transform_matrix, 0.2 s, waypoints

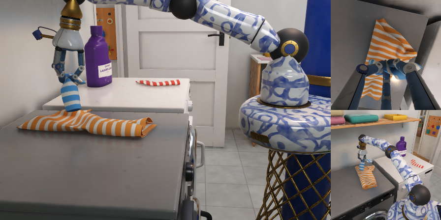R 586 -422 1000, 15 -12 -98, -89 -44 -9, 7, tips 0 -9 147, 12 5 147, -10 8 143. Camera 962 535 1181, -60 -75 -28, -78 63 -1
matrix: 0.419 -0.895 0.153 0.586 -0.891 -0.438 -0.116 -0.422 0.171 -0.088 -0.981 1.000; gripper: 0.007; thumb: 0.000 -0.009 0.147; index: 0.012 0.005 0.147; middle: -0.010 0.008 0.143

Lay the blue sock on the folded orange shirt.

matrix: 0.419 -0.895 0.153 0.586 -0.892 -0.437 -0.116 -0.421 0.171 -0.088 -0.981 1.000; gripper: 0.023; thumb: 0.000 0.018 0.128; index: -0.023 -0.013 0.119; middle: 0.013 -0.008 0.125
